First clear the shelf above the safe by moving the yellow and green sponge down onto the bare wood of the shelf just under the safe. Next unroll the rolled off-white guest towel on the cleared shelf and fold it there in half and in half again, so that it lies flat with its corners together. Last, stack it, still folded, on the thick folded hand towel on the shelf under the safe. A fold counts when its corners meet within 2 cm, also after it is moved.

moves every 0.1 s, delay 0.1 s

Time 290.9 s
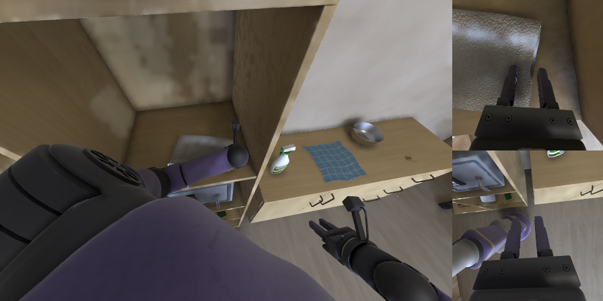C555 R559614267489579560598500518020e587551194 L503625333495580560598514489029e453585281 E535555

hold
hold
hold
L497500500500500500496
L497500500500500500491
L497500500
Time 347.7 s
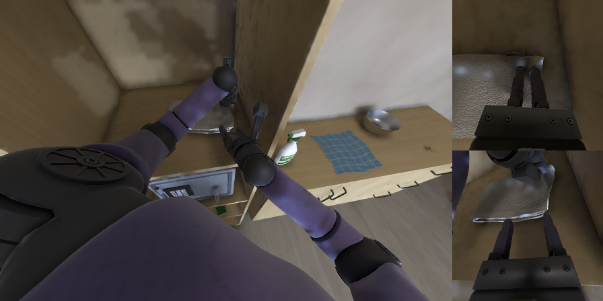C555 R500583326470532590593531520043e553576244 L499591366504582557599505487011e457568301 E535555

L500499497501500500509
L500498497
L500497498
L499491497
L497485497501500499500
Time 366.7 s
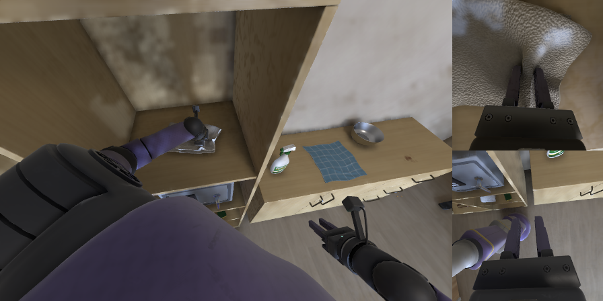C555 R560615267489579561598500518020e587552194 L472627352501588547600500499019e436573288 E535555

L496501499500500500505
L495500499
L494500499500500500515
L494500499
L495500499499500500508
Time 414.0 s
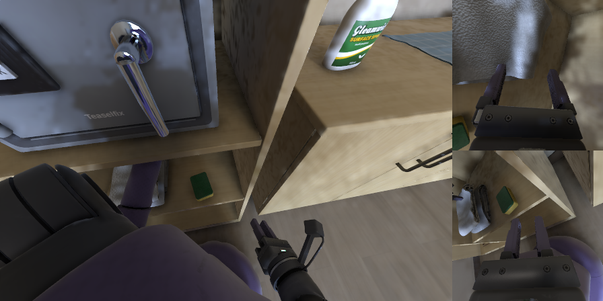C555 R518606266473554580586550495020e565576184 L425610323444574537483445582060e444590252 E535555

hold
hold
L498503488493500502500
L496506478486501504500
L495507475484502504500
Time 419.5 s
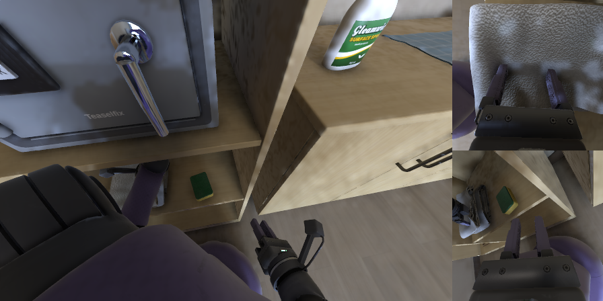C555 R518606266473554580586551495020e565576184 L422624296438579495491499600055e443589243 E535555

L500502496
hold
L499501497500500500500
Le504501499
hold
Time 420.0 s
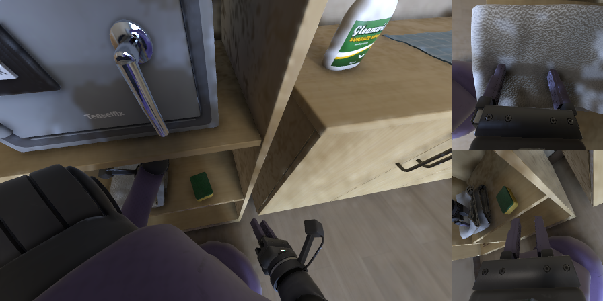C555 R518606266473554580586551495020e565576184 L422624295439579496491499600060e443589242 E535555

hold
hold
hold
L500497499
L500492499501499500500
L500489501505499500500
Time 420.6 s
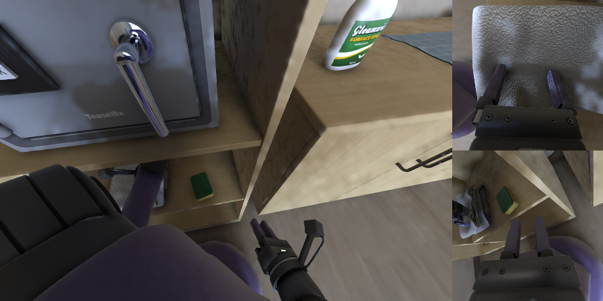C555 R518606266473554580586551495020e565576184 L422623295439579496491499600061e444589242 E535555

L501488503508499500500
L501487505511499501500
L501486505513500502500
L502485505514500502500
L502486505514500501500
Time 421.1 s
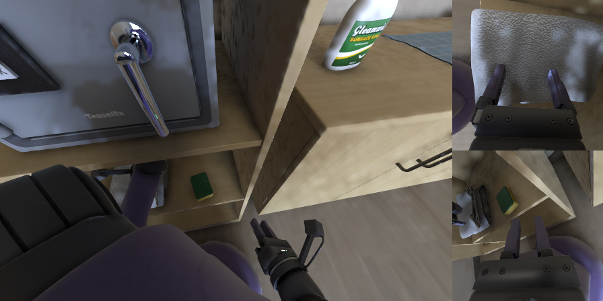C555 R518606266473554580586550495020e565576184 L422616297437578508490482598061e444589239 E535555

L501491503509500501500
L500497501
hold
hold
L501500505500500499491
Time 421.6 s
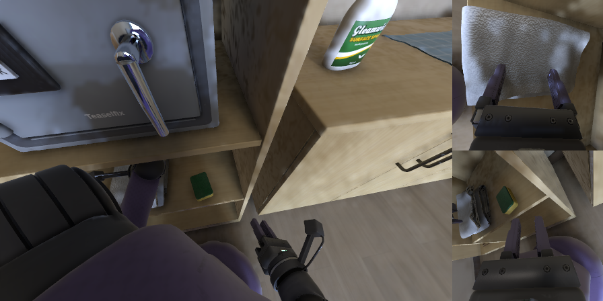C555 R518606266473554580586551495020e565576184 L423613299436575518490469595061e445588236 E535555

L503500510500500499482
L504501512500499499500
L504501512500499499489
L503500512
L503500512500499499491
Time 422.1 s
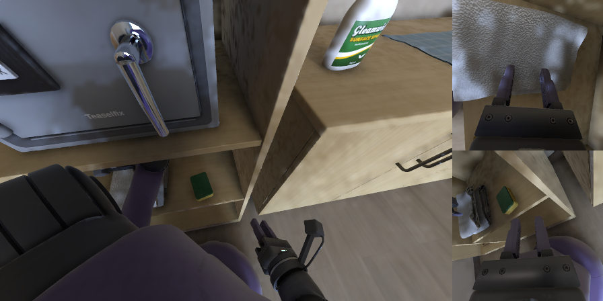C555 R518606266473554580586550495020e565576184 L425613304437576517489469595034e446590242 E535555

L504501512
L504501512500500499491
L503501511
L503502510501499499496
L503505508
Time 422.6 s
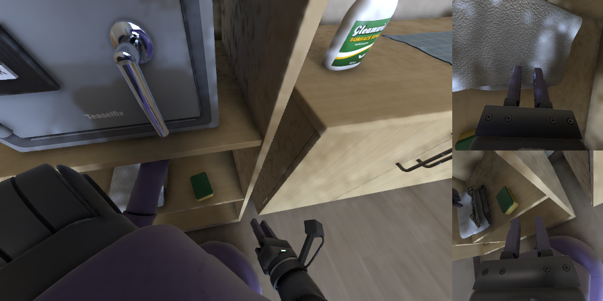C555 R518606266473554580586550495020e565576184 L426614311438577516488470595016e447590249 E535555

L502508506
L502511504
L501514503500500500500
L501513502
L501511502499500499508
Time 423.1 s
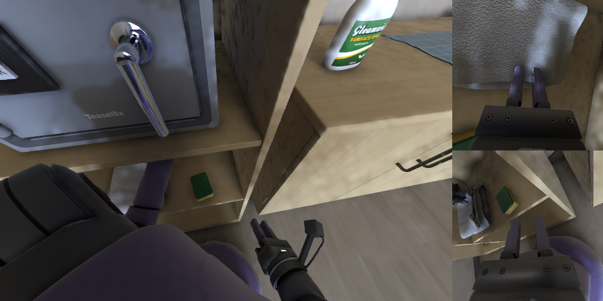C555 R518606266473554580586550495020e565576184 L427620315438577516486469594012e449591252 E535555

L500506502497500499500
L499501503495500499514
L499499503495500499500
L499500502495500499506
L499500503495500499500
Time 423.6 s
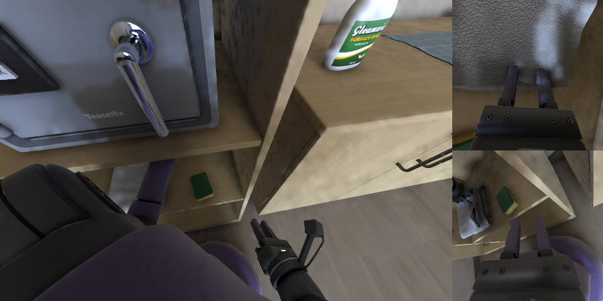C555 R518606266473554580586551495020e565576184 L428623317439579511486476596026e449591256 E535555

L499499502496500499500
L499499501498500500500
hold
L500500500
hold
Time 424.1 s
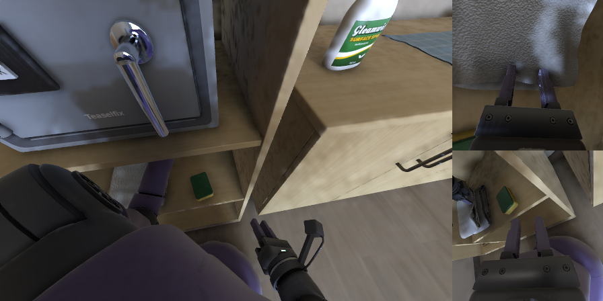C555 R518606266473554580586551495020e565576184 L427623318440580506486482597032e449590260 E535555

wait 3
L499493500503500500500
L499486500507500501505
L500486501508500501500
L500489502506500501511
L499493503505500501500
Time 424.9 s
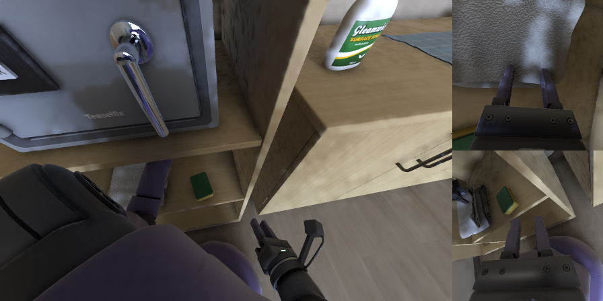C555 R518606266473554580586550495020e565576184 L427619318439579511486476596037e449590258 E535555

L499497505504500501507
L499498505504500501500
L499498505504500501507
L499499505503500500500
L499499505503500500507
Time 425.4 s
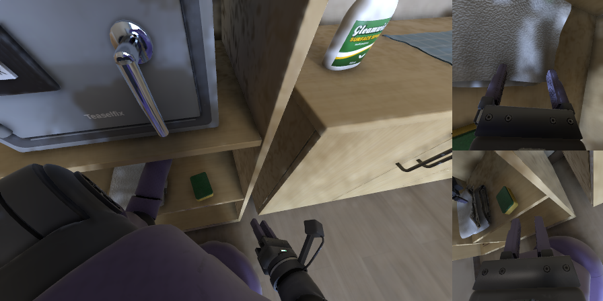C555 R518606266473554580586550495020e565576184 L427616321438576518486466593058e448590258 E535555

L499498505504500501500
L500498504504500501500
L500499502
hold
hold
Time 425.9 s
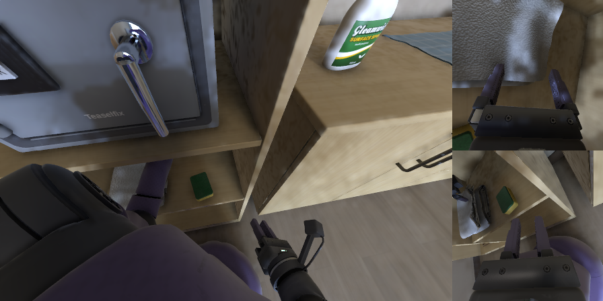C555 R518606266473554580586550495020e565576184 L427616324437574522487461591065e449590258 E535555

hold
L499503499500505500500
L497508498499510500497
L496509498499512500500
L497508498499511499496
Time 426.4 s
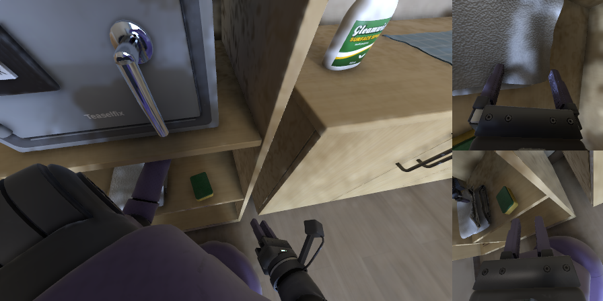C555 R518606266473554580586550495020e565576184 L426619324440575528496462592064e447590256 E535555

L498505499497506499500
L499503500495502500500
L500502500494500500500
L499502499494500500492
L499502499495500500500
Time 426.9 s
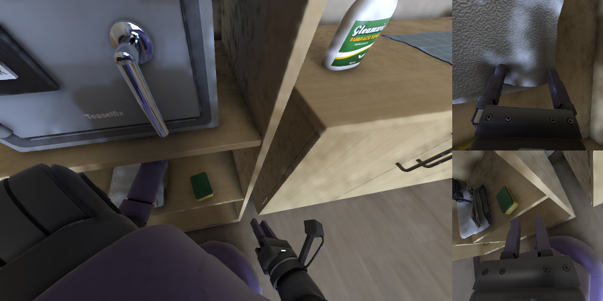C555 R518606266473554580586551495020e565576184 L425621324442577527503469595060e444589255 E535555

L500501499497500500500
L499501498498500501500
L499501497498500501496
L500501497498500500500
L500501498498500500497
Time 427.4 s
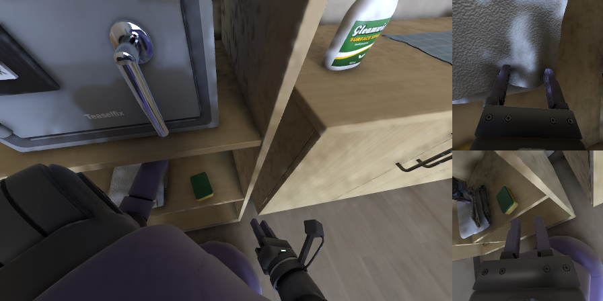C555 R518606266473554580586551495020e565576184 L425622323442578521503476597048e444589257 E535555

L499501498497500500490
L500501499496500500500
L500501499495500500507
L500501499495500500505
L500501499495500500500
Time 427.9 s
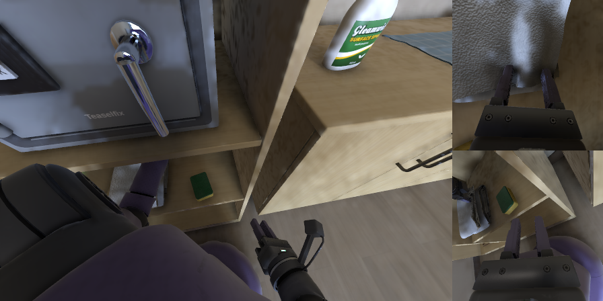C555 R518606266473554580586551495020e565576184 L425622322442580516503483598040e444589259 E535555

L500501498495500500497
L499501498494500500500
L499502499493500500500
L500502499493500500500
L500501499493500500500
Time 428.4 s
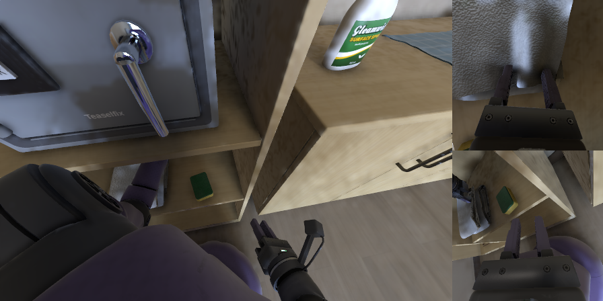C555 R518606266473554580586551495020e565576184 L425623322441581506503496600041e444588263 E535555

hold
hold
hold
L499502499499499500500
L499503499497499500504
L499503500
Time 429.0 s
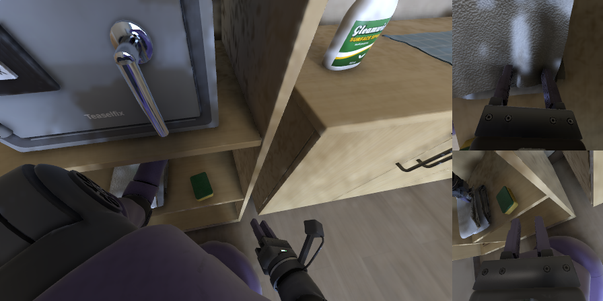C555 R518606266473554580586551495020e565576184 L425624322441581501503501600041e445587266 E535555

L499502500500500500504
L499502501
L499502501500500500504
L499502501
L499502501500500500503
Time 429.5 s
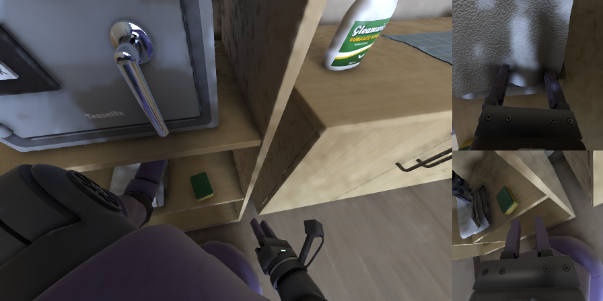C555 R518606266473554580586551495020e565576184 L425624323441581499503503600050e445587268 E535555

hold
L499502501
hold
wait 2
L499502501501500499504
L499502502501499499507
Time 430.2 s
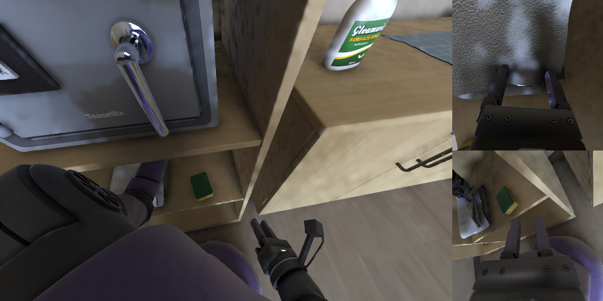C555 R518606266473554580586551495020e565576184 L425624323441581499502503600053e445587268 E535555

L499502503
L499502502501498500503
L498502502
L498502502501499499504
L499502502501499499500
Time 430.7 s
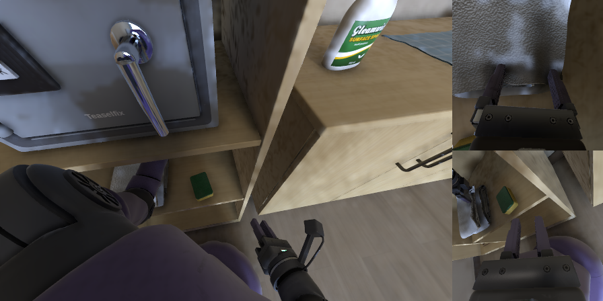C555 R518606266473554580586551495020e565576184 L425624325441581498500502600064e446587270 E535555

L499502502501498500503
L498502502
L498501502501499499500
L499501502501499499500
L499502501
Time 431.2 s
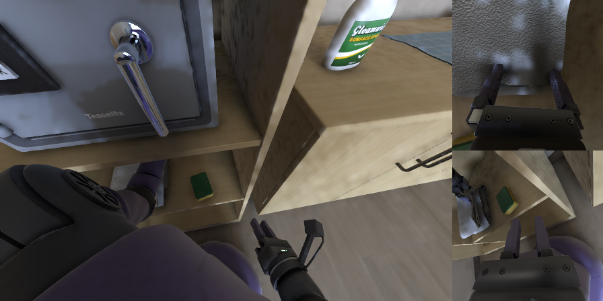C555 R518606266473554580586551495020e565576184 L425624325442581497497502600067e446586271 E535555

hold
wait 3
L499497500503500500500e503502497
L499492499506500500500
L499490498508501500500
L500489498510501501500
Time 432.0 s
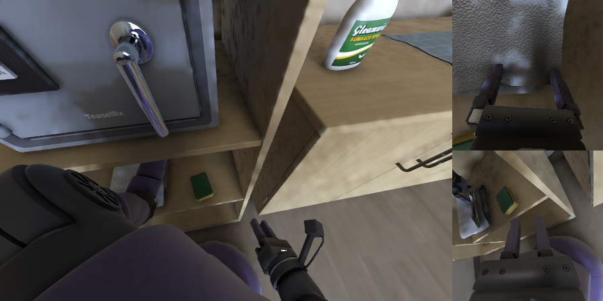C555 R518606266473554580586550495020e565576184 L425622325442581502497496600068e447587269 E535555

L501488497511502501500
L502486496513503500500
L502486497514503500500
L502487497513502500500
L501492498508501500500
